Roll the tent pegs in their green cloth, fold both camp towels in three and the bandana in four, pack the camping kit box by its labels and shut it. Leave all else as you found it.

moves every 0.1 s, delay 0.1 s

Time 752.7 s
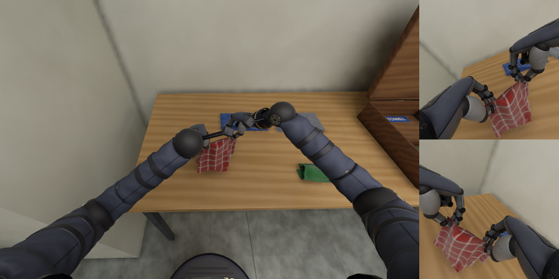C550 R519626359472596497455489588000t515540623i523555625m506555624r490543556l478542551e598605283 L494626349523596514513511402000t516461623i524445625m506446624r489457556l478458551e421617282 E500550

R493500490501514500500 L491500504501514500500
R494500490501515500500 L491500504501514500500
R494500489501515500500 L491500504501514500500
R494500489501514500500 L491500504501514500500
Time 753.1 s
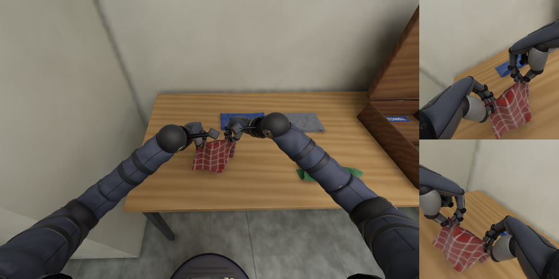C550 R516626355472596505476488596000t515540623i523555625m506555624r490543556l478542551e595610280 L490626350525596510492512401000t516461623i524445625m506446624r489457556l478458551e412614281 E500550

R495500490501513500500 L491499503501513500500
R496500494501508500500 L495499502501508499500
hold
hold
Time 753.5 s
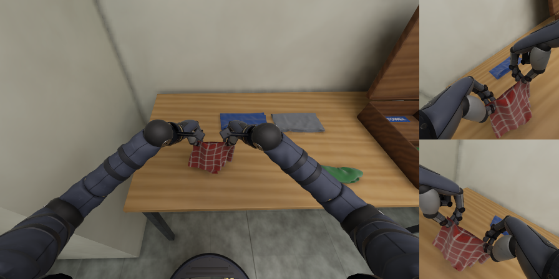C550 R515626352473596511491486599000t515540623i523555625m506555624r490543556l478542551e592613278 L488625352527596507477514404000t516461623i524445625m506446624r489457556l478458551e407612281 E500550

hold
hold
R500500500
L499501499
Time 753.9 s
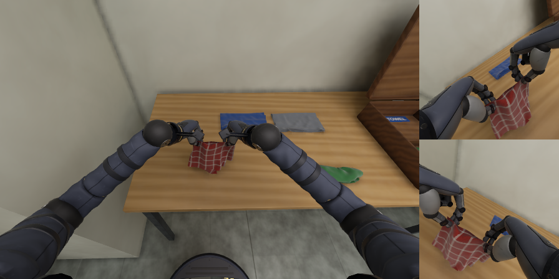C550 R514626352473596511490486599000t515540623i523555625m506555624r490543556l478542551e592613278 L488626352527596507477514404000t516461623i524445625m506446624r489457556l478458551e407612281 E500550

hold
hold
L500500500500501501500
hold
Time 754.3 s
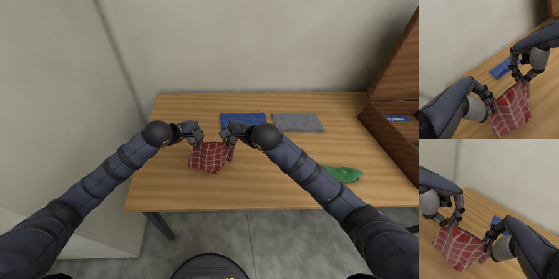C550 R515626352473596511490486599000t515540623i523555625m506555624r490543556l478542551e592613278 L487626351527596507477514404000t516461623i524445625m506446624r489457556l478458551e407612280 E500550

hold
hold
hold
hold
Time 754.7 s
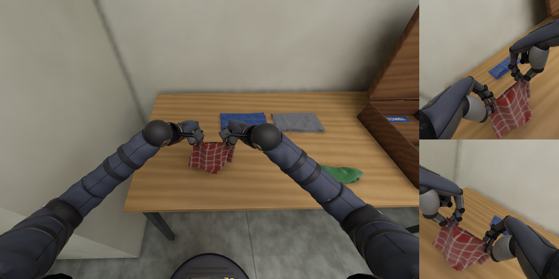C550 R515626352473596511490486599000t515540623i523555625m506555624r490543556l478542551e592613278 L487626351526596507476513404000t516461623i524445625m506446624r489457556l478458551e407612281 E500550

hold
hold
hold
hold
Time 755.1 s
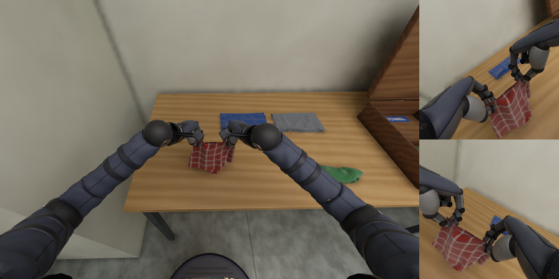C550 R515626352473596511490486599000t515540623i523555625m506555624r490543556l478542551e592613278 L487626351526596507476513404000t516461623i524445625m506446624r489457556l478458551e407612281 E500550

R501507499502501500500 L499507499502495499500
R502514498504502500500 L498514497504491499500
R501516493504502500500 L499515492504493500500
R501514488504501500500 L500514487504497500500
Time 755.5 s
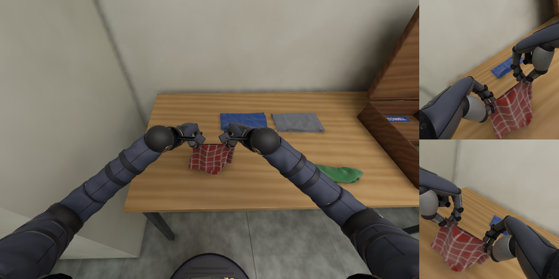C550 R515630351473595514492483598000t515540623i523555625m506555624r490543556l478542551e592616274 L487630351526596512484517403000t516461623i524445625m506446624r489457556l478458551e408616276 E500550

R501514485504500499500 L500514485504500500500
R501514485504500499500 L499514485503500500500
R500514485503500500500 L499514486503500500500e493505485
R500514485503500500500e507504483 L500514485503500500500e493504484
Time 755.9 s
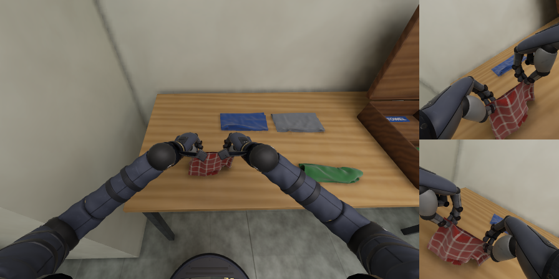C550 R515636345473594520492477597000t515540623i523555625m506555624r490543556l478542551e594619266 L487636345526595518485522404000t516461623i524445625m506446624r489457556l478458551e405619268 E500550

R501513485503500500500 L500513485504500500500
R501513485503500500500 L500512485504500500500
R500513485504500500500 L499513485503500500500
R500512485504500500500 L499513486503500500500
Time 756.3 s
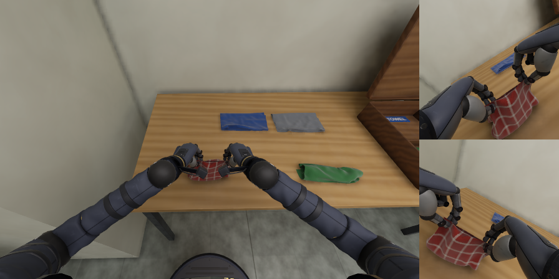C550 R515642339473593524492473596000t515540623i523555625m506555624r490543556l478542551e596621258 L487642338526594523485527405000t516461623i524445625m506446624r489457556l478458551e404621260 E500550

R500513486503500500500 L500513486503500500500
R501513486503500500500 L500512485504500500500
R501513485504500500500 L500512485504500500500
R500512485504500500500 L500512485503500501500
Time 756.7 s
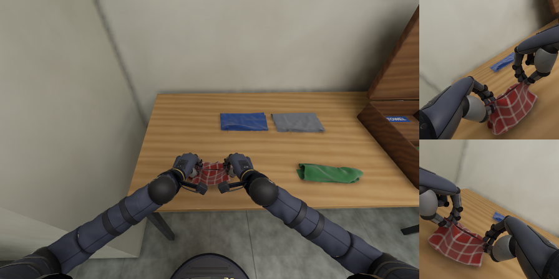C550 R515647332473592529492467594000t515540623i523555625m506555624r490543556l478542551e597622249 L487647332526592528485532407000t516461623i524445625m506446624r489457556l478458551e403623251 E500550

R500511485503500500500 L500512485503500500500
R501511486503500500500 L500511485504500500500
R500511486503500500500 L499512485503500500500
R500512485503500500500 L500512485503500500500
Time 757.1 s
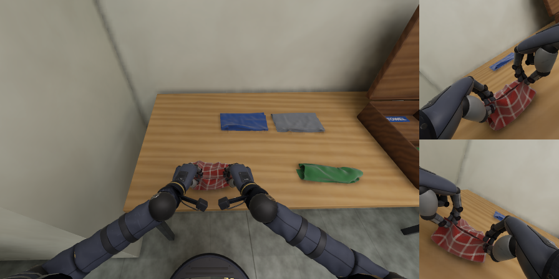C550 R515652326473590534492463592000t515540623i523555625m506555624r490543556l478542551e597623240 L487652326526591533485537408000t516461623i524445625m506446624r489457556l478458551e403625242 E500550

R500512485504500500500e501500482 L500512486504500500500e498501483
R501512485504500500500e501500482 L500511485504500500500
R501512485503500500500 L499511485503500500500
R500511484503500500500 L500511485503500500500
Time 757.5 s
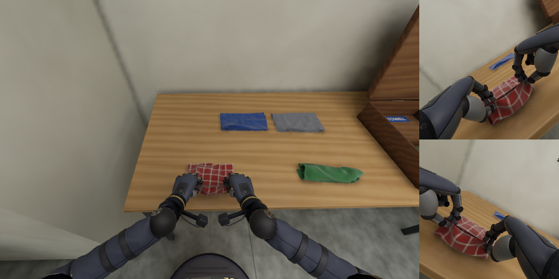C550 R515657320473588539492458590000t515540623i523555625m506555624r490543556l478542551e597624231 L487657319526589537485542410000t516461623i524445625m506446624r489457556l478458551e403625234 E500550

R500511484504500500500 L500511485504500500500
R500511484504500500500 L499511484504500500500
R500511485504500500500 L500511484504500500500
R500510486504500500500 L500511485503500500500
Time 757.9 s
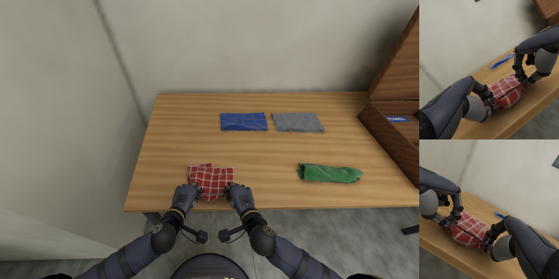C550 R515662313473586544492453588000t515540623i523555625m506555624r490543556l478542551e595623222 L487662313526587542485547413000t516461623i524445625m506446624r489457556l478458551e404625225 E500550

R500507491 L500507491502500500500
L500502497
hold
hold
